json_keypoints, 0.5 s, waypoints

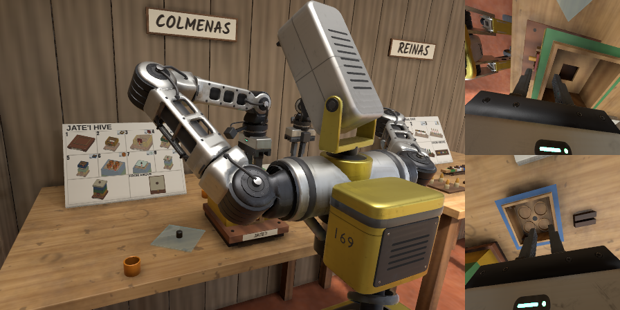R 526 -239 996, 9 0 -100, 0 -100 0, 24. L 301 77 1022, 0 0 -100, 100 0 0, 42. Base. Camera -406 457 1292, 88 -40 -25, -40 -92 4
{"right": {"points": [515.6, -239.4, 1115.3, 526.4, -217.2, 995.8, 526.2, -261.0, 995.7]}, "left": {"points": [300.7, 76.9, 1141.7, 331.7, 77.0, 1021.8, 269.9, 77.0, 1021.7]}, "base": [0.0, 0.0, 0.000]}

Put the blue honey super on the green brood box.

{"right": {"points": [522.7, -276.9, 1070.3, 522.9, -241.6, 950.4, 522.9, -311.4, 950.2]}, "left": {"points": [321.8, 117.4, 1181.6, 352.9, 116.5, 1061.7, 291.1, 116.9, 1061.5]}, "base": [0.1, 0.1, 0.000]}
